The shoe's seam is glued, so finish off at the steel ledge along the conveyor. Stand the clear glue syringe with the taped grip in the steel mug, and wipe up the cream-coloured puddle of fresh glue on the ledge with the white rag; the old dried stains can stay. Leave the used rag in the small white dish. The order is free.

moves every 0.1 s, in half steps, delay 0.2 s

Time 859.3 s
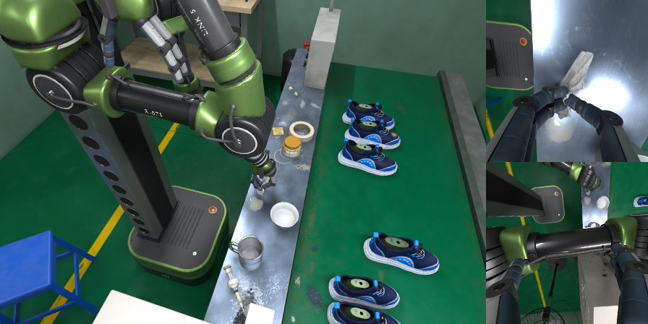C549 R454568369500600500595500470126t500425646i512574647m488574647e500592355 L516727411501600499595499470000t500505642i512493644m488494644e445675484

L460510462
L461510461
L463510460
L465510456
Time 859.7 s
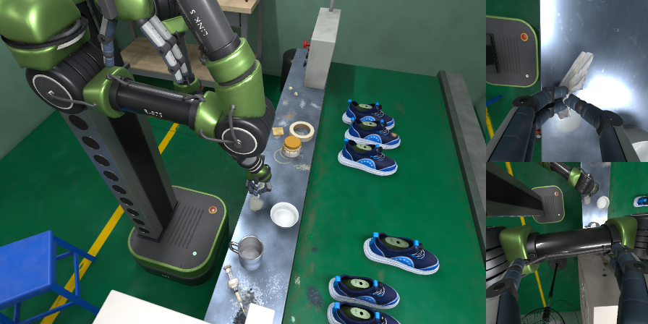C549 R453568369500600500595500470126t500425646i512574647m488574647e500592355 L511727404501600499595499470000t500505642i512493644m488494644e446675482

L474510455
L485510452
L499510452
L514510457
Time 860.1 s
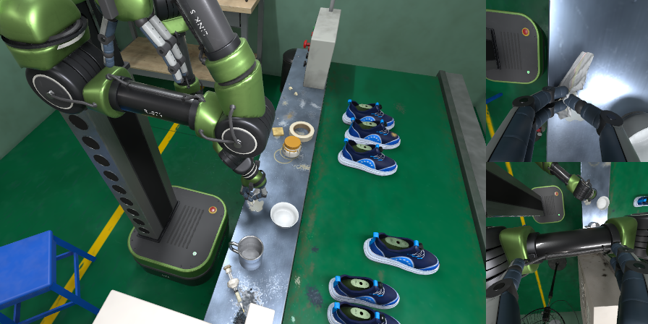C549 R453568369500600500595500470126t500425646i512574647m488574647e500592355 L507727398501600499595499470000t500505642i512493644m488494644e448674478

L530508465
L539508479
L542508498
L538508518
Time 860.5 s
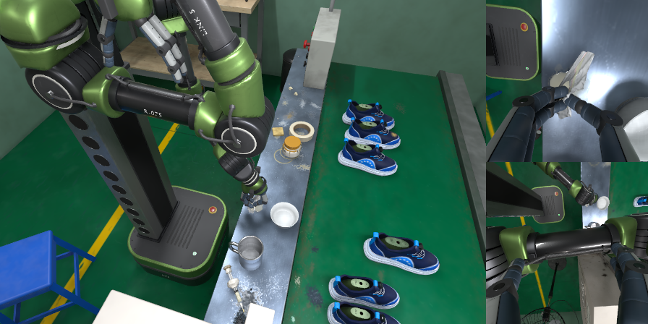C549 R453568369500600500595500470126t500425646i512574647m488574647e500592355 L510727391500600499595499470000t500505642i512493644m488494644e451673472

L525508534
L506508544
L484510544
L467510537
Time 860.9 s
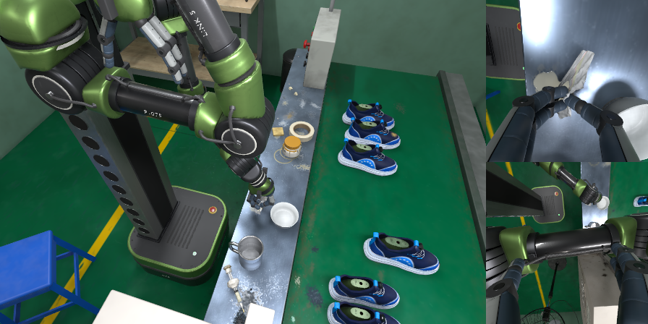C549 R453568368500600500595500470126t500425646i512574647m488574647e500592355 L514727392500600499595499470000t500505642i512493644m488494644e452674472

L454510521
L450510505
L452512486
L460512474
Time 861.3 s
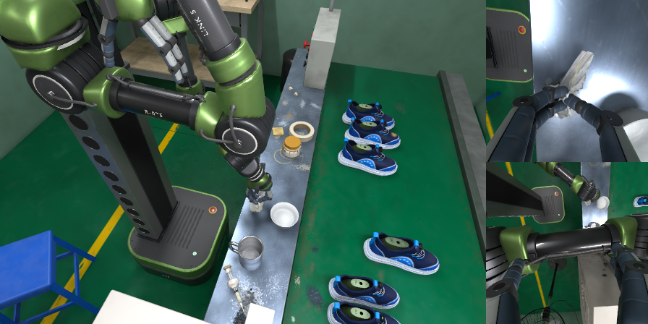C549 R454568369500600500596500470126t500425646i512574647m488574647e500592355 L510727397501600499595499470000t500505642i512494644m488494644e448674477

L474512462
L490510456
L508510458
L524510464
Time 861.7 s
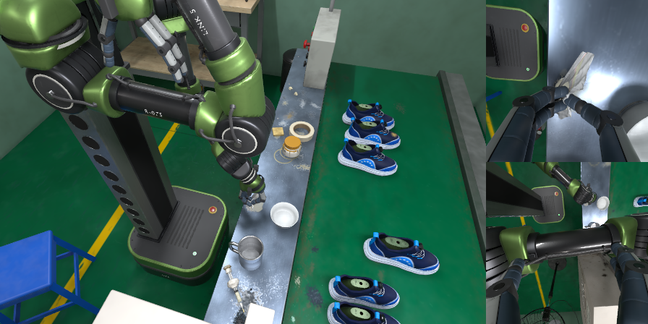C549 R453568369500600500595500470126t500425646i512574647m488574647e500592355 L505727393501600499595499470000t500505642i512494644m488494644e449674474

L536510478
L544508494
L543508514
L537508530
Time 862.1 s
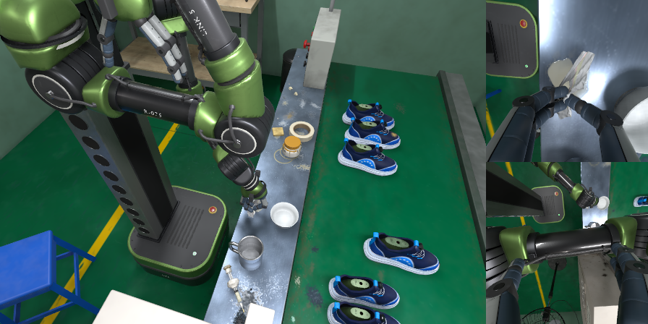C549 R453568369500600500595500470126t500425646i512574647m488574647e499592355 L509727387500600499595499470000t500505642i512493644m488494644e452673469

L522508543
L505508550
L486510551
L470510545
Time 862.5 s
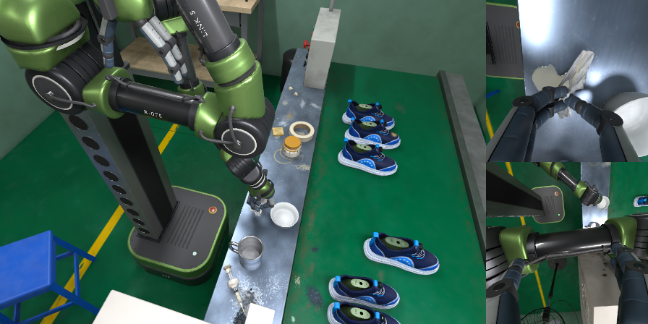C549 R454568368500600500595500470126t500425646i512574647m488574647e500592355 L514727390500600499595499470000t500505642i512494644m488494644e452673471

L458510531
L451510514
L453512495
L461512478
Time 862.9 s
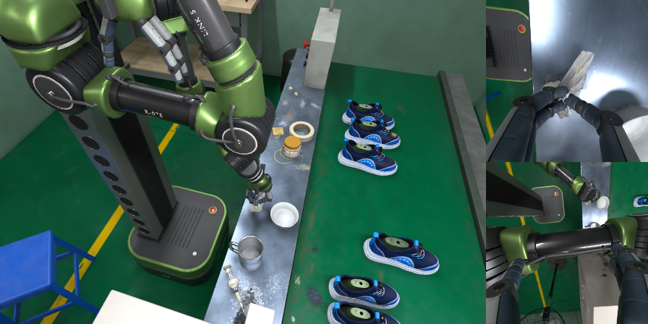C549 R454568369500600500595500470126t500425646i512574647m488574647e500592355 L511727396501600499595499470000t500505642i512494644m488494644e449674476

L479512466
L499512462
L519510468
L536510478
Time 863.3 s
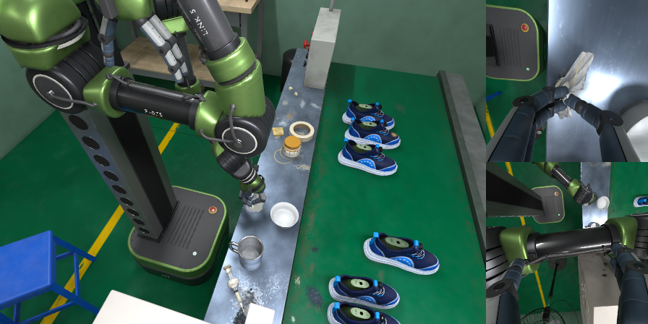C549 R453568369500600500595500470126t500425646i512574647m488574647e500592355 L506727393501600499595499470000t500505642i512494644m488494644e449674474

L544510494
L547508512
L541508528
L531508542
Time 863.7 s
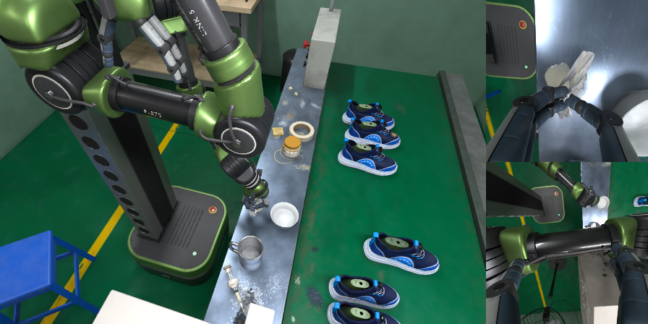C549 R453568369500600500595500470126t500425646i512574647m488574647e499592355 L511727389500600499595499470000t500505642i512493644m488494644e452673470

L515510550
L502510557
L498510557
L499510559
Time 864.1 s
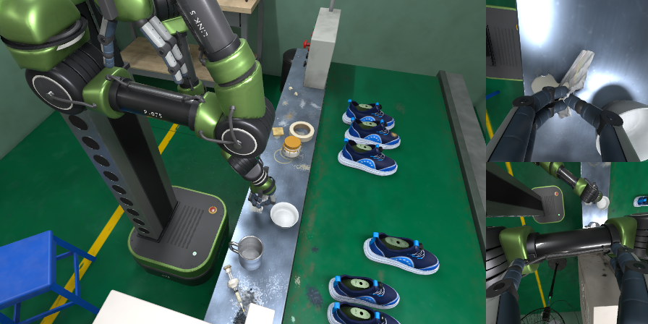C549 R454568369500600500595500470126t500425646i512574647m488574647e500592355 L515727394501600499595499470000t500505642i512494644m488494644e451674473

L504510560
L509510559
L513510559
L513512559
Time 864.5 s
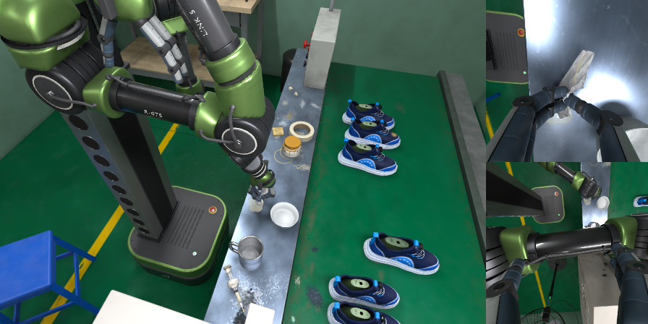C549 R453568369500600500595500470126t500425646i512574647m488574647e500592355 L515727402501600499595499470000t500505642i512494644m488494644e448675479

L511512560
L510510558
L506510544
L503510529
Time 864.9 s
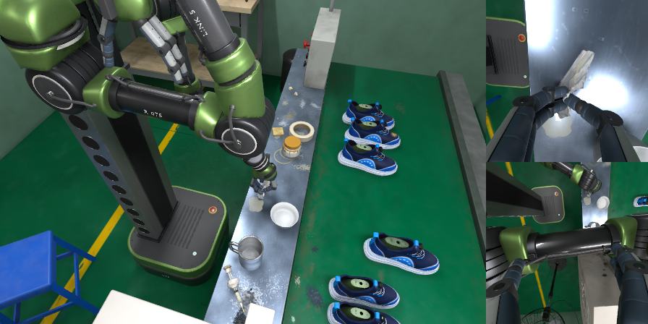C549 R453568369500600500595500470126t500425646i512574647m488574647e500592355 L518727410501600499595499470000t500505642i512494644m488494644e446675483

hold
hold
hold
hold
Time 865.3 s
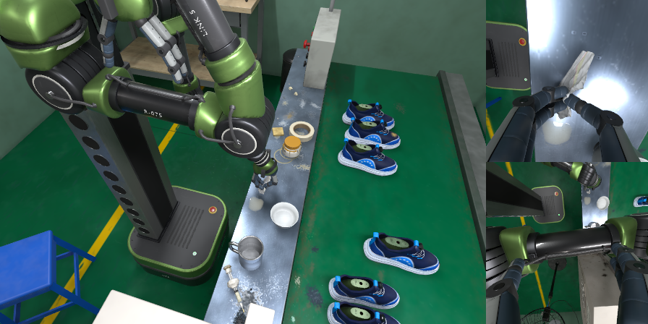C549 R453568369500600500595500470126t500425646i512574647m488574647e500592355 L519727413501600499595499470000t500505642i512494644m488494644e445675484

L495510503
L488510493
L483510485
L477508477
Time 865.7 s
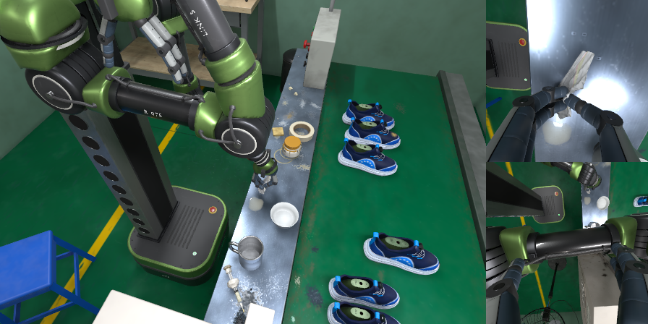C549 R453568369500600500595500470126t500425646i512574647m488574647e500592355 L518727413501600499595499470000t500505642i512494644m488494644e445675484

L475508474
L474508472
L472508473
L472508476
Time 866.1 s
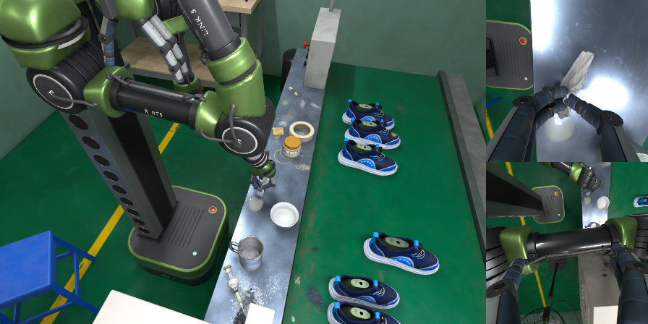C549 R454568369500600500595500470126t500425646i512574647m488574647e500592355 L516727410501600499595499470000t500505642i512494644m488494644e445675483

L470508477
L468508478
L468508478
L470508477
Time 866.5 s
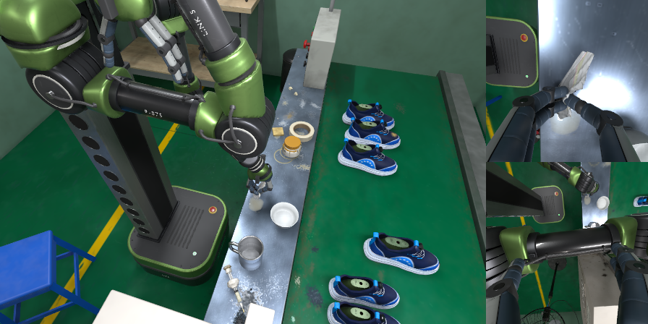C549 R453568369500600500595500470126t500425646i512574647m488574647e500592355 L512727406501600499595499470000t500505642i512494644m488494644e446675482

L472508476
L478508474
L489508476
L505508479
